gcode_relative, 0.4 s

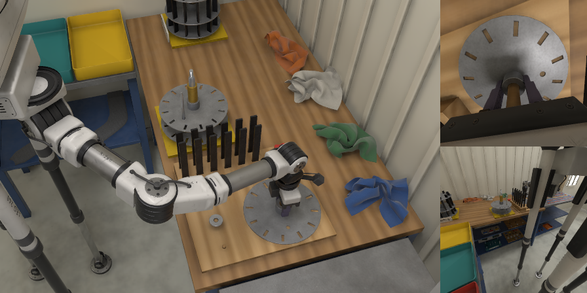R 844 -105 854, 0 0 -100, 14 -99 0, 41. Base. Camera 616 -812 1987, 4 64 -77, 100 -7 0

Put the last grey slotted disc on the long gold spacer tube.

G91 G1 X0.1 Y0.1 Z36.4 A0.0 B0.0 C0.0 S30.5
